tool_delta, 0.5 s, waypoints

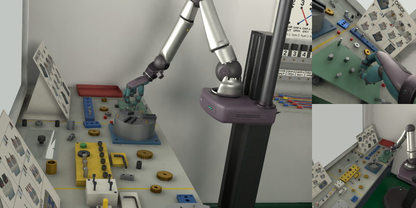R -44 586 1855, -5 100 -1, -97 -5 -24, 11, tips 16 35 123, 24 61 125, 6 61 125, -10 43 56, -22 42 51. Base. Camera 631, 3 30 95, 99 -11 0

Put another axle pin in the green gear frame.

R499501478506500500506t500496501i500502500m500501501r500498508l500498506
